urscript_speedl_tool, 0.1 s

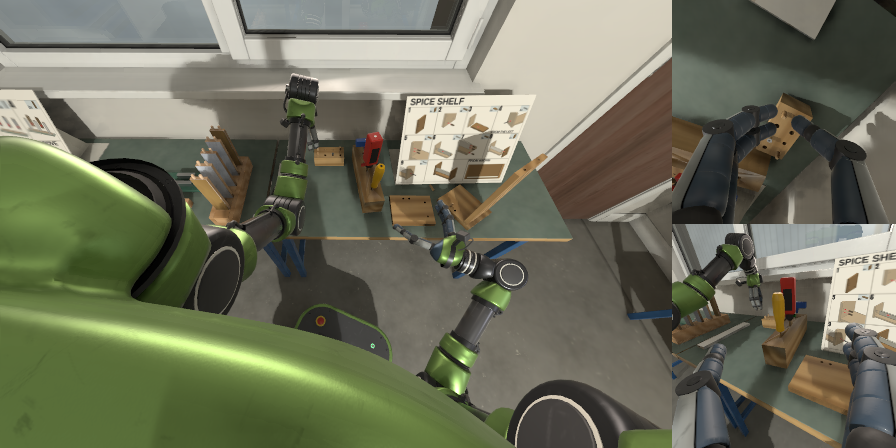R 235 547 312, -47 5 88, 88 -1 47, 126, tips 0 -75 145, 12 74 147, -12 74 147. L -94 599 661, 9 99 -6, -36 9 93, 15, tips 0 17 146, 12 -16 146, -12 -15 147. Base. Camera 709, 0 88 47, 100 0 0

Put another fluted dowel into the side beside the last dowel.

speedl(in_tool([0.000, 0.000, 0.000, 0.00, 0.00, 0.00]), a=5) # right
rq_move(0) # right
set_thumb([0.000, 0.000, 0.000]) # right
set_index([0.000, 0.000, 0.000]) # right
set_middle([0.000, 0.000, 0.000]) # right
speedl(in_tool([-0.007, 0.009, 0.071, 0.00, 0.00, 0.00]), a=5) # left
rq_move(224) # left
set_thumb([0.000, 0.000, 0.000]) # left
set_index([0.000, 0.000, 0.000]) # left
set_middle([0.000, 0.000, 0.000]) # left
set_base([0.000, 0.000, 0.00])
